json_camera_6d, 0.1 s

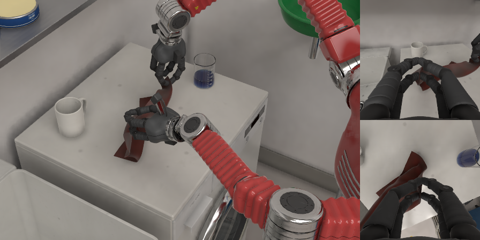R -41 -125 1590, -10 63 77, 85 -35 40, 0, tips 19 -1 147, 18 7 149, -18 7 147, -18 -7 147. L -116 -1 1396, -69 -14 71, 67 -49 55, 0, tips 18 2 147, 18 -7 149, -18 -5 147, -18 4 146. Camera 1973, 1 -74 -67
{"right": {"position": [-0.041, -0.125, 1.590], "rotation": [-0.520, -0.691, 0.503, 0.849, -0.348, 0.398], "gripper": 0.000, "thumb": [0.019, -0.001, 0.147], "index": [0.018, 0.007, 0.149], "middle": [-0.018, 0.007, 0.147], "ring": [-0.018, -0.007, 0.147]}, "left": {"position": [-0.116, -0.001, 1.396], "rotation": [-0.275, -0.859, -0.432, 0.671, -0.494, 0.553], "gripper": 0.000, "thumb": [0.018, 0.002, 0.147], "index": [0.018, -0.007, 0.149], "middle": [-0.018, -0.005, 0.147], "ring": [-0.018, 0.004, 0.146]}}

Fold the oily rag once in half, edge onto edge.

{"right": {"position": [-0.069, -0.152, 1.577], "rotation": [-0.504, -0.702, 0.504, 0.858, -0.337, 0.389], "gripper": 0.000, "thumb": [0.019, 0.030, 0.125], "index": [0.018, -0.040, 0.111], "middle": [-0.018, -0.034, 0.115], "ring": [-0.018, 0.035, 0.114]}, "left": {"position": [-0.138, -0.028, 1.379], "rotation": [-0.227, -0.854, -0.469, 0.684, -0.482, 0.547], "gripper": 0.000, "thumb": [0.018, -0.030, 0.124], "index": [0.018, 0.040, 0.111], "middle": [-0.018, 0.036, 0.115], "ring": [-0.018, -0.037, 0.114]}}
